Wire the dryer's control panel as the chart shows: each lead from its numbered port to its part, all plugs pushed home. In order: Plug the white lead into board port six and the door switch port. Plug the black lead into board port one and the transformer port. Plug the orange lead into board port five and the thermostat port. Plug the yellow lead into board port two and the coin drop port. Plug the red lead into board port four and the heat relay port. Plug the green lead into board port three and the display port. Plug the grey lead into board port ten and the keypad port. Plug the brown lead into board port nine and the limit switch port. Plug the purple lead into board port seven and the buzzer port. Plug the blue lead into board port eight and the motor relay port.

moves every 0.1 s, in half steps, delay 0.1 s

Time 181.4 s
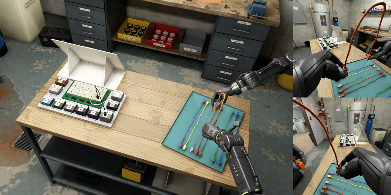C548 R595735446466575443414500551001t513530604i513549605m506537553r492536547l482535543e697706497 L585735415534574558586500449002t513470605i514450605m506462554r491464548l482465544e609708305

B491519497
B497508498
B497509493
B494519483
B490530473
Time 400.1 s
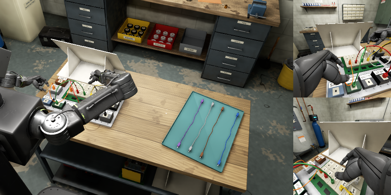C548 R433759513431572504506500600013t512521604i513558605m505536563r491534556l482533550e487687431 L374759498562578491481503402014t513479604i512442605m505464562r492466555l482467550e273702461

R541420469500530492500 L507436565503508516500
R547424469498526488500 L508438567503506516500
R552434472495520483500 L506442567502506514500
R558442476494514479500e488410474 L506446567502506514500e535450531
R561452481492510475500e492430473 L505448565502506514500
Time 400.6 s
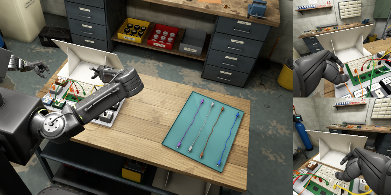C548 R441744508438576517526499597013t512521604i513558605m505536563r491534556l482533550e491671422 L374747511552585489476502403014t513479604i512442605m505464562r492466555l482467550e277692466

R563458481492504473500e499452469 L507450563502506514500
R559464480491500471500e503464470 L507452558502506514500
R552468480492498473500e504472472 L508458552502504512500
R543472483491498478500e502478479 L507464544501504510500
R531480486493498483500e504488484 L504472532
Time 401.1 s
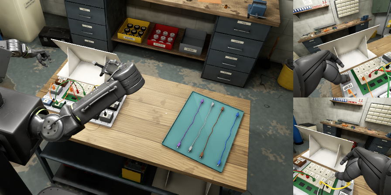C548 R453736505453587516530499595013t512521604i513558605m505536563r491534556l482533550e492661415 L375738523543589488472501404014t513479604i512442605m505464562r492466555l482467550e284684471

R520486490 L504480520501502504500
R510494493498500494500 L501488510
hold
hold
hold
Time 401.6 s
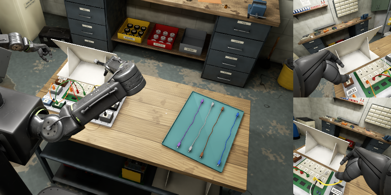C548 R458734503459590513529500596013t512521604i513558605m505536563r491534556l482533550e493659412 L376734528541591487470500404014t513479604i512442605m505464562r492466555l482467550e287681473

hold
hold
hold
R497498497
L499500498
hold
R498498499
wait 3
L499498496 B500499500
R499500496 B500496500
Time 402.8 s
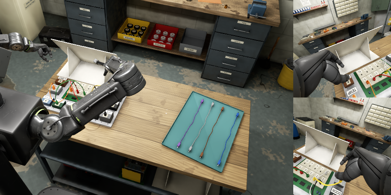C548 R458734503459590513530500596013t512521604i513558605m505536563r491534556l482533550e493659412 L376734528541591488471500404014t513479604i512442605m505464562r492466555l482467550e287681473

B499491500
B498486500
B498480500
B498475500
B497471500
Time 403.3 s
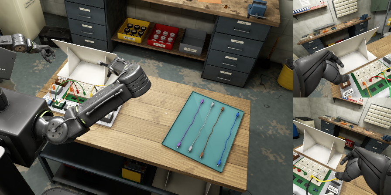C548 R464734500460591513530500596013t512521604i513558605m505536563r491534556l482533550e498660410 L382734525541590487471500404014t513479604i512442605m505464562r492466555l482467550e292681471

B497467499
B497462499
B496457500
B495453500
B495450500
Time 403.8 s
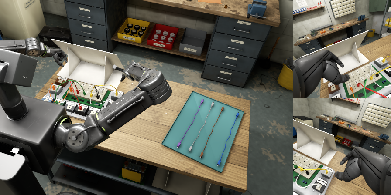C548 R483734493460591513530500595013t512521604i513558605m505536563r491534556l482533550e516660403 L401735518541590487470500404014t513479604i512442605m505464562r492466555l482467550e310681464

B495447499
B495443499
B495440500
B494438500
B494436499
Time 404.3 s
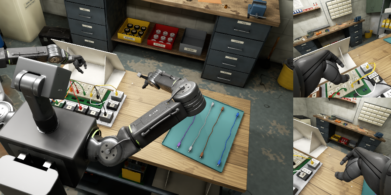C548 R512734481460591513530500595013t512521604i513558605m505536563r491534556l482533550e544660391 L430734506541590487470500405014t513479604i512442605m505464562r492466555l482467550e338681452

B494434499
B494432500
B493431500
B493430499
B493430499
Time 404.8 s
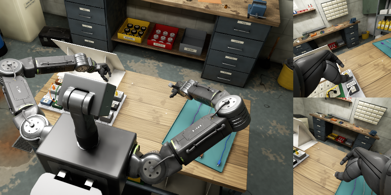C548 R547734466460590513530500595013t512521604i513558605m505536563r491534556l482533550e578660377 L465734492541591487470500405014t513479604i512442605m505464562r492466555l482467550e372681438

B494430500
B494431500
B493431499
B493432499
B494434500
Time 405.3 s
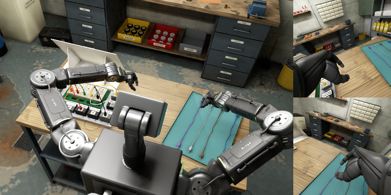C548 R583734451460590513530500595013t512521604i513558605m505536563r491534556l482533550e613660362 L501735477541591487470500405014t513479604i512442605m505464562r492466555l482467550e408681424

B494436500
B494438499
B495441499
B495444500
B495447500
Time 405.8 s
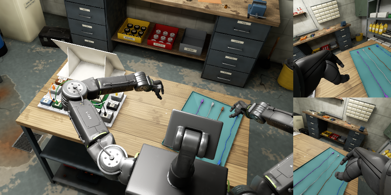C548 R615734438459590513530500595013t512521604i513558605m505536563r491534556l482533550e646660348 L533734464540591487470500405014t513479604i512442605m505464562r492466555l482467550e440681411

B495450499
B496454499
B496458500
B496462500
B497467500
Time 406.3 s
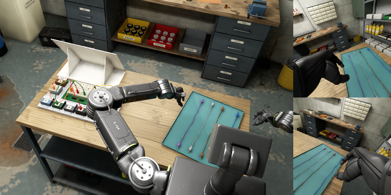C548 R639734428459590513531500595013t512521604i513558605m505536563r491534556l482533550e670660338 L557734453540591487470500405014t513479604i512442605m505464562r492466555l482467550e465681400

B498472500
B498476500
B498481500
B498486500
B499491500
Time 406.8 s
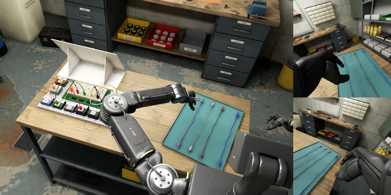C548 R651734422459590513531500595013t512521604i513558605m505536563r491534556l482533550e684660332 L570734448540591487470500405014t513479604i512442605m505464562r492466555l482467550e479681395

hold
B500496503
B499491509
B498483517
B498476525
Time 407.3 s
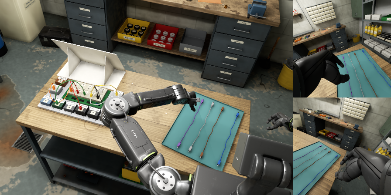C548 R652734423460591512529500596013t512521604i513558605m505536563r491534556l482533550e687660332 L569735447541590488471500404014t513479604i512442605m505464562r492466555l482467550e481681392

B498469532
B497463538
B497457544
B497451550
B497446555
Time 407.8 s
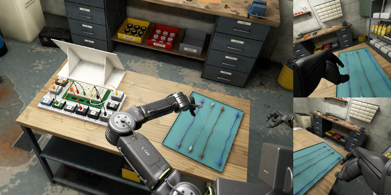C548 R652734426458591507515499599013t512521604i513558605m505536563r491534556l482533550e699660340 L567734439542590494485500401014t513479604i512442605m505464562r492466555l482467550e487681374

B497442559
B497439563
B497436566
B497434567
B497433568
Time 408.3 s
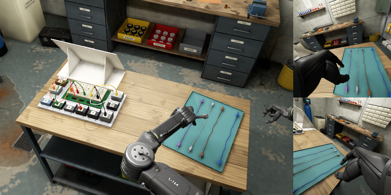C548 R652734433458591497491499600013t512521604i513558605m505536563r491534556l482533550e716660360 L566734425542590504509500400014t513479604i512442605m505464562r492466555l482467550e502681344

B497433569
B497434569
B497435567
B497437564
B497440561
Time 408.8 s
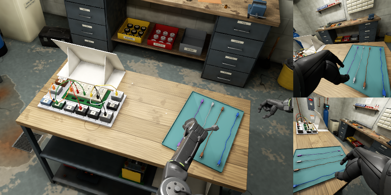C548 R649734440460590486466500594013t512521604i513558605m505536563r491534556l482533550e730660386 L568734410540591515534500406014t513479604i512442605m505464562r492466555l482467550e527681315

B497444558
B497448553
B497453548
B497459542
B497465536
